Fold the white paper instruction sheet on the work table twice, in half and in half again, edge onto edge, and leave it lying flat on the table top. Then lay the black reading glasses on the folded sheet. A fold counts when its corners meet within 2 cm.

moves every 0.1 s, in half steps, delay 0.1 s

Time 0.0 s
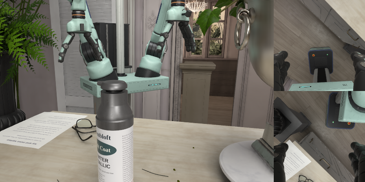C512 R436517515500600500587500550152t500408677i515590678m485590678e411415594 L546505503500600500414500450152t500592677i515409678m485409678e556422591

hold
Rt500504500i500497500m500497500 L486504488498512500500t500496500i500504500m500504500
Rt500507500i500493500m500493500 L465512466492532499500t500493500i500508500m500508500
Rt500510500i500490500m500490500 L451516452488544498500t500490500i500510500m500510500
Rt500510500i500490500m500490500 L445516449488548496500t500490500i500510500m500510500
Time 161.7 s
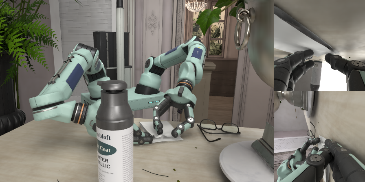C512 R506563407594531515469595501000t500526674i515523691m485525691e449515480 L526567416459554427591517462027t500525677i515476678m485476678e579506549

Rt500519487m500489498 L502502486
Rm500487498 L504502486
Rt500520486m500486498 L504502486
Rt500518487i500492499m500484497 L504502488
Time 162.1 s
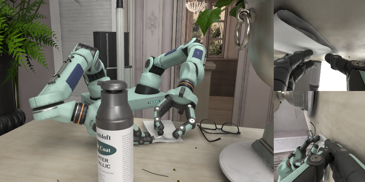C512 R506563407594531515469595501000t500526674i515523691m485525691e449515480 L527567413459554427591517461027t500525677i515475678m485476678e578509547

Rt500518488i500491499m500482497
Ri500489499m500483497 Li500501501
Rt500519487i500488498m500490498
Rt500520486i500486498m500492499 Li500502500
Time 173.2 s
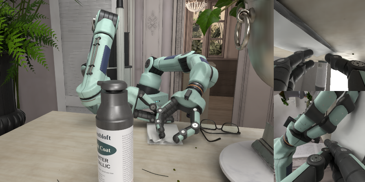C512 R526559440597524498476597500000t500526674i515522690m485524691e468478503 L526567407447554435583517446027t500525677i515476678m485476678e572524541

R475512504i500494499
R486520502t500518487i500493500
R494524501t500518488i500493499
R498524500
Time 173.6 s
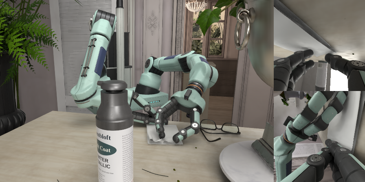C512 R523562441597524498476597500000t500526674i515526692m485525691e466480501 L526567407447554435583517446027t500525677i515476678m485476678e572524541

R500518500t500519487i500484497 L500494500
Rt500519487i500483496 L500482500
R500502500t500521485i500482496 L500464498
R500486500t500520486i500482496 L500448498
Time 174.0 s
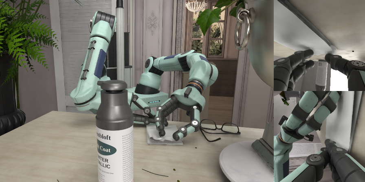C512 R523563441597524499476597500000t500524675i515524691m485523691e466480500 L526563407447554435583517446027t500525677i515476678m485476678e571522541

R496464497501504504500t500522485i500480495 L500454500
R492444497501506508500t500520486i500477494 L500474502
R494452499501506506500t500522485i500483497
R496478497t500520486i500486497
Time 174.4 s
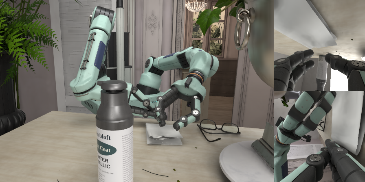C512 R521554441596527495473596501000t500526674i515523691m485524691e465473506 L526556407447554435583517446027t500525677i515476678m485476678e570519541

Rt500519486i500493499
Rt500519485i500489499m500488499
R502500502t500518486 L500500500
Rt500519484m500489499
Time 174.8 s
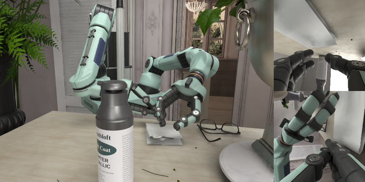C512 R521554440596527495473596502000t500525674i515525691m485526691e465473506 L526557407447554435583517446027t500525677i515476678m485476678e570519541

Rt500521482m500488498
Rt500521481
R502500502i500489498
Rt500523479
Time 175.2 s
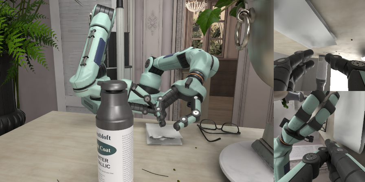C512 R521554440596527495473596502000t500523674i515523691m485525691e465473506 L526557407447554435583517446027t500525677i515476678m485476678e570519541

Rt500523478i500491499m500489499
R500500500t500522479i500492499
Rt500521480i500493499m500490499 L504494503502496500500
Rt500524477 L519476511510482504500
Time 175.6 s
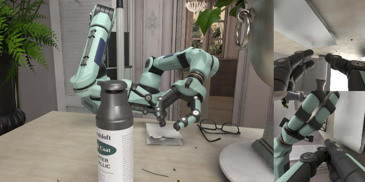C512 R521554440596527495473596502000t500522674i515523691m485523691e465473506 L526557407447555435583517447027t500525677i515476678m485476678e570518541

R500500500500500502500t500521479 L537456520517468507500
R489494482499504508500t500524477 L551452524520458511500
R472486457499508516500t500521480 L557464525522452512500
R460484443503510521500t500522480m500493499e507498507 L563478526524450514500
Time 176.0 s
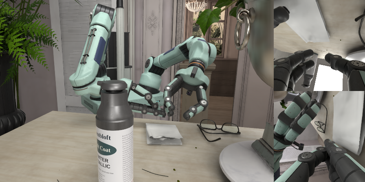C512 R518552434593535492466594503000t500521673i515522691m485522691e465472507 L538548412465562429593531481027t500525677i515476678m485476678e574501549

R459484439503510521500e508502501 L567484527524450514500
R467490440e497516483 L571490525522448516500
R473498439499500504500 L570494521520448515500
R477508438501496496500 L570500521520448515500
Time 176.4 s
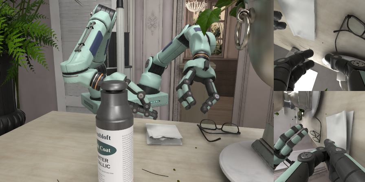C512 R511551422590542491459591505000t500521673i515522691m485522691e464475504 L554546418484569430588542521027t500525677i515476678m485476678e571488554

R483510439499492492500t500522481 L570504517518448515500
R485510441498492490500t500522480 L569508513516448515500
R485508443498492490500t500522481 L566516508516450517500
R488506458499494492500t500523480m500494499 L568522505516452517500
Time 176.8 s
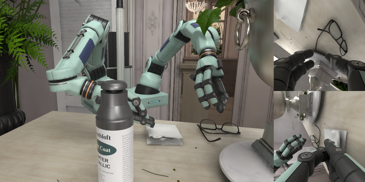C512 R508553409593536496464593501000t500521673i515522691m485522691e457489492 L569549420500576435568548556027t500525677i515476678m485476678e566485554

R495504481t500522481 L571530501512458514500
Rt500522480 L551522500507472507500
R500498502t500522481 L522510499504488503500
Rt500522480 L502500498
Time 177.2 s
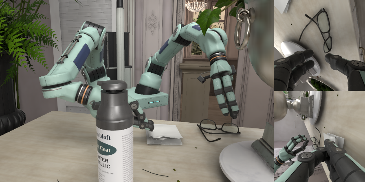C512 R507553408594534497466594501000t500521673i515522691m485521691e455492490 L578553420507579439555548569027t500525677i515476678m485476678e564490551

Rt500522481
Rt500522480
Rt500522481
hold
R500498498
hold
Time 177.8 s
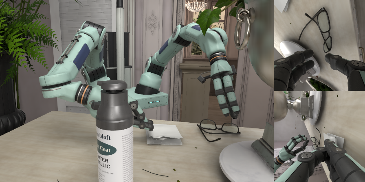C512 R507553408594534497466594501000t500521673i515522691m485521691e455492490 L578553420507579439555548569027t500525677i515476678m485476678e564490551

hold
R498518498499500496500 L500520500
R495534495499500492500 L500542502
R493544495501500492500 L502552500
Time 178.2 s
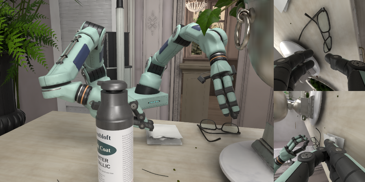C512 R507557407595532497468595501000t500521673i515522691m485521691e454495488 L578557421507579440555548569027t500525677i515476678m485476678e565491550

R494540499499500494500 L502544500
R498532502t500523481i500493499m500494499 L502532502
R498524502t500523483i500492499m500493499 L502524502
R500514500t500524483i500491499m500492499 L500514500
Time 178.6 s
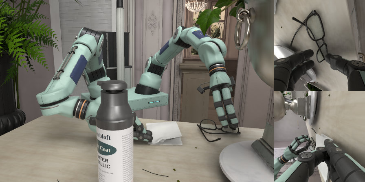C512 R506564407596529496471596500000t500521674i515521691m485521691e453500486 L578564421507579439555548569027t500525677i515476678m485476678e565492550

Rt500524484i500490498m500490498
Rt500526482i500489498m500489498 Lt500501500
Rt500527481i500487498m500487498
Rt500527480i500486497m500485497 Lt500502501
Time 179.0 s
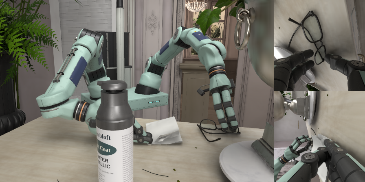C512 R506563407596529496471596500000t500523675i515522691m485522691e453500486 L578565421507579439555548569026t500524676i515476678m485476678e565493550

Rt500524482i500484496m500484496 L500502500t500498501i500503500m500504500
Rt500523483i500482495m500483496 Lt500496501i500505500m500506500
Rm500482495 Lt500495500i500505500
Rt500523484i500484496m500484495 Lt500495500i500505500m500506500
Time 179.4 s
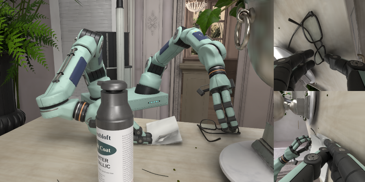C512 R506564407596529496471596501000t500525675i515521690m485521691e453500486 L578565421507579440555548569019t500521677i515480678m485480678e565492550

Ri500488497m500479494 Lt500495500i500505500m500506500
Rt500522485i500494499m500478494 Lt500495500i500505500m500506500
Rt500519487i500494499m500484497 Lt500500499i500505500m500501500
Rm500487498 Lt500501500i500505500
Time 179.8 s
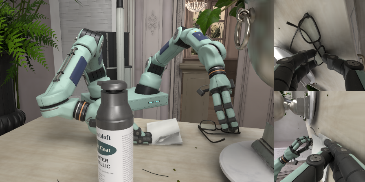C512 R506563407596529496471596500000t500526674i515522690m485521690e453500486 L578565421507579439555548569008t500516677i515485678m485485679e566492550

Rt500518488i500492499m500488498 Lt500502500i500505500m500498499
Rt500520486i500491499m500488498 Li500506499
Rt500518488i500489499m500487498 Lt500498499i500502499m500504499
Ri500487498m500485498 Lt500494498i500502498m500506499
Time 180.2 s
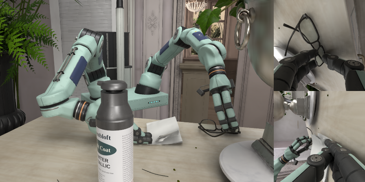C512 R506563407596529496471596500000t500526674i515523691m485523691e453500486 L578565421507579439555548569008t500518677i515490678m485485678e566492550

Rt500520486i500485498m500483497 Li500502499m500506499
Rt500519487i500481496m500482497 Lt500495498i500502499
Rt500521485i500479495 Li500502499m500503499
Rt500520487i500476494m500481496 Li500503499
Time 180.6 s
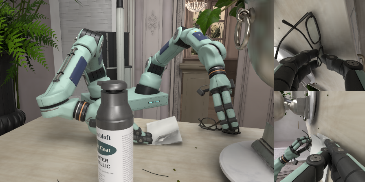C512 R506563407596529496471596500000t500525675i515522691m485522691e453500486 L578565421507579439555548569002t500514675i515491677m485488677e566492550

Rt500522485m500478495 Lt500497499
Rt500520486i500478495m500477494
Rt500521486i500477495m500477494
R500502502t500520487i500476494 L500498500
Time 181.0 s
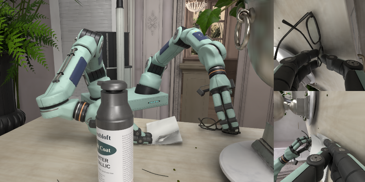C512 R506564407596529496471596501000t500525675i515521691m485521691e453500486 L578565421507579439555548569002t500514676i515491677m485489677e566492550

R500498502t500522485i500474494 L500494500
R500492500t500519487i500473493m500473493 L500486500
R500488500t500521485i500472493m500471493 L500478500
R502484500t500519487i500479496m500483497 L498474500
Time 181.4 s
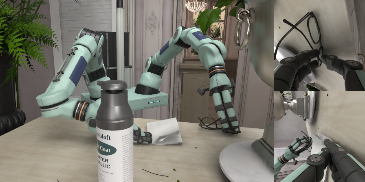C512 R506562407596529497471596501000t500525675i515521691m485521691e453499486 L578562421507579439555548569002t500514676i515492677m485489677e565492550

R502482502t500522485i500489498m500491498 L498470502
R500478500t500520486i500493499m500493499 L495468503
R500470500502500502500t500521485m500493499 L491466505
R502462500501500506500t500519487i500492499m500493499 L485468508
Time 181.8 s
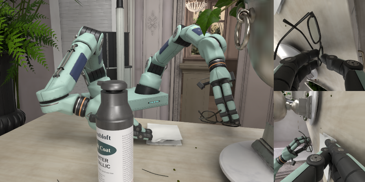C512 R506559407595529497471596501000t500526674i515525691m485524691e453496487 L577557421507579439555548569002t500514676i515492677m485489677e564489551

R502454500501500508500m500491498 L478472509
R502458500499500506500t500520486 L480478509
R500478500499500504500t500518488i500491498m500493499
Rt500517488i500492497
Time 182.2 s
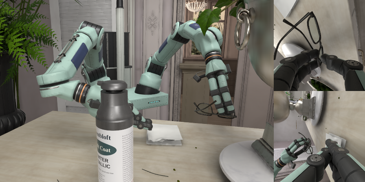C512 R506550407594534497466594501000t500527674i515526691m485524691e453491490 L573551423507579439555548569002t500514676i515492677m485489677e563485553

Rt500516489i500494497
Ri500494498m500493500
R496492499501500506500i500493499 L482498497
R488476498501502520500t500516488m500493500 L451500492
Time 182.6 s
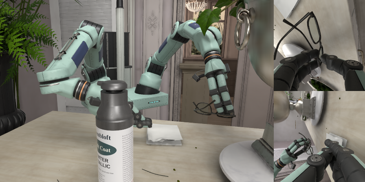C512 R506550407594535497465594501000t500527673i515523689m485527691e454491490 L573552423507579439555548569002t500514676i515492677m485489677e562486553

R478462499501506533500m500494499 L421502488
R465456501502508537500t500516487i500493500m500491499e529456533 L413502488
R460454498504510537500t500517486i500495500m500490499e525462532 L415502487
R454454497504512537500t500519486i500495500 L417502485
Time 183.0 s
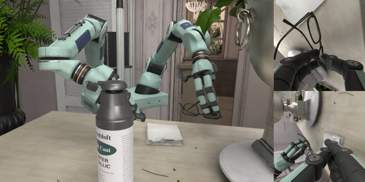C512 R500543407583555493445584505000t500526674i515523691m485527692e458482497 L557552420507579439555548569002t500514676i515492677m485489677e552486550

R446452498505516535500t500520484i500496500m500492499 L419508487500498500500
R442450497505516533500t500519484i500497500 L425512488
R452460498504514529500i500497500 L433516487500496500500i500503499
R476480498t500518484i500495499m500493499 L445520487
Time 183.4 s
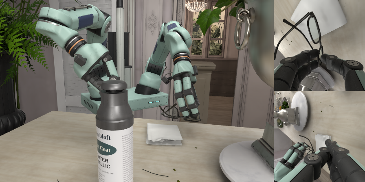C512 R488533406566574487427567514000t500525674i515525691m485527692e460476502 L541554417507579440554548569002t500514676i515492677m485489677e541489547

R494494499t500520482m500493499 L461522492498496500500
Rt500519482 L479522495
Ri500497500 L488522498
Rt500520481 L496522499
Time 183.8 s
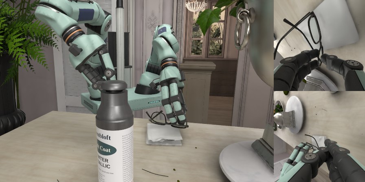C512 R486532406563577486425564516000t500524673i515522691m485526691e460476502 L533559415509579439552548570002t500514676i515492677m485489677e537492545

Rt500521480i500495499 L498524502
Rt500521479i500492499 L500524500
Rt500518482 L500520500
R502500500t500521480i500493499
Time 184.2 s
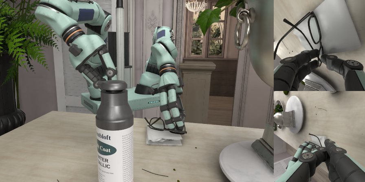C512 R486532406563577486425564516000t500521673i515521691m485523691e460476502 L533564415509579439552548570002t500514676i515492677m485489677e536493544

hold
Rt500523480 Lm500503499
L500500502502500500500
hold
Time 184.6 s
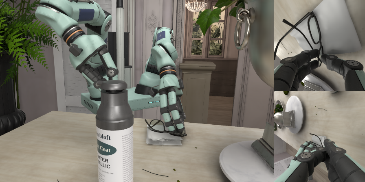C512 R487532406563576486425564516000t500520673i515521691m485522691e460476502 L533564415509579439552548570001t500514676i515492677m485489677e537493544

L500500500
Rt500524479
Rt500523480 L500494500500502500500
Rt500524479 L500480498500506500500
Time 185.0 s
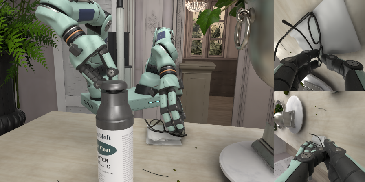C512 R487532406563576486425564516000t500521673i515521691m485522691e460476502 L533564415509579440553547570001t500514676i515492677m485489677e537493544

Rt500523480 L501472494498514500500
Rt500524479 L502474488498526502500
Rt500523480 L503484482496536501500
Rt500524479 L504492476496540501500
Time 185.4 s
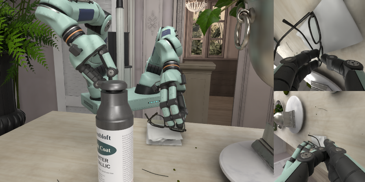C512 R487532406563576486425564516000t500521673i515521691m485522691e460476502 L533559413498578438564549560001t500515676i515492677m485489677e544494544

Rt500524480 L501502478496538501500
Rt500524479 L503508480498536502500
Rt500524480 L504512485500530502500
Rt500524479 L506516491500520502500
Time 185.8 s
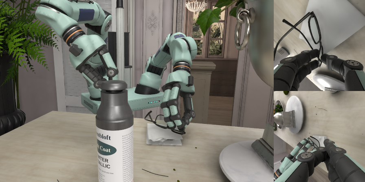C512 R487532406563576486425564516000t500521673i515521691m485522691e460476502 L533561409481578440577550539001t500515676i515492677m485489677e550506540

Rt500524480 L501520496498512502500
Rt500524479 L500520500
Rt500524480 L500516500
Rt500524479 L500508500
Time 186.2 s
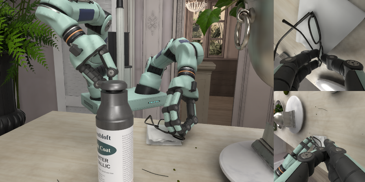C512 R487532406563576486425564516000t500521673i515521691m485522691e460476502 L533564408478577440578550536001t500515676i515492677m485489677e552509539

Rt500524480
Rt500524479
Rt500524480
Rt500524479 Lt500498500i500502499m500501500
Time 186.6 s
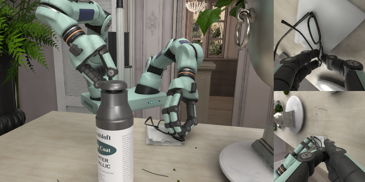C512 R487532406563576486425564516000t500521673i515521691m485522691e460476502 L533565408478577440578551536001t500515676i515492677m485489677e552509539

Rt500524480 Lt500499500i500501500m500501500
Rt500524479 Lt500501500i500499500m500499500
Rt500524480
Rt500524479 Lt500501500i500498500m500498500
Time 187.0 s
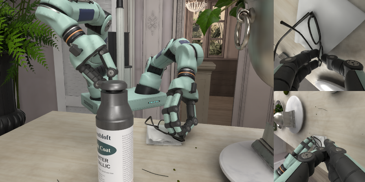C512 R487532406563576486425564516000t500521673i515521691m485522691e460476502 L533565408478577440578550536003t500516676i515491677m485488677e552509539

Rt500524480 Lt500502500
Rt500524479 Lt500503500i500497500m500497500
hold
hold
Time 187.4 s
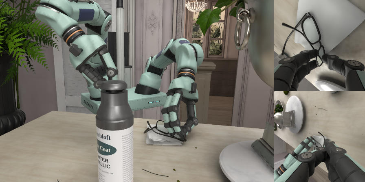C512 R487532406563576486425564516000t500521673i515521691m485523691e460476502 L533565408478577440578550536009t500518676i515489677m485485677e552509539

hold
Lt500502500i500497500m500498500
L496498497t500506500i500491500m500494500
L495496495t500503500i500494500m500496500
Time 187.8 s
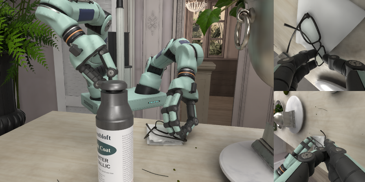C512 R487532406563576486425564516000t500521673i515521691m485523691e460476502 L533564408478577440578551536014t500521676i515485677m485483677e551510539

L494496497t500505501i500492501m500494501
L496492497t500507501i500492501m500493501
L498488498498500502500t500505500
L498480500495502503500
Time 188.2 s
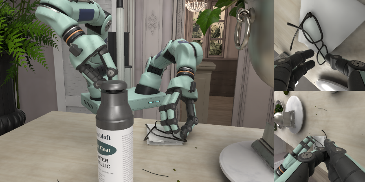C512 R487532406563576486425564516000t500521673i515521691m485523691e460476502 L532563407478577440578551536030t500528677i515475678m485476678e550510538

L500466500493504503500i500498500
L503452505493504505500
L509452509493502505500
L524452516495500503500
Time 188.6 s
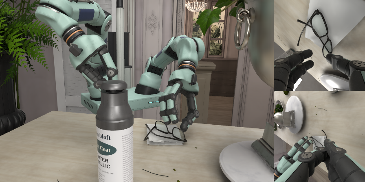C512 R487532406563576487425564516000t500521673i515521691m485523691e460476502 L533553409474573436577555532032t500528676i515474678m485474679e554504541

L542456531498496502500
L556456541498494502500
L563458548500492502500
L565458551502492500500
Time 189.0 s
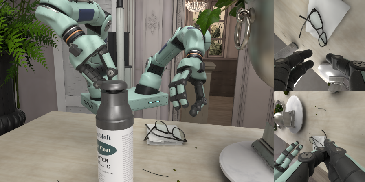C512 R487532406563576487425564516000t500521673i515521691m485523691e460476502 L543545416476571434575557534032t500528676i515474678m485474679e565491550

L563458548502492500500
L553466539500492500500
L529484521
hold
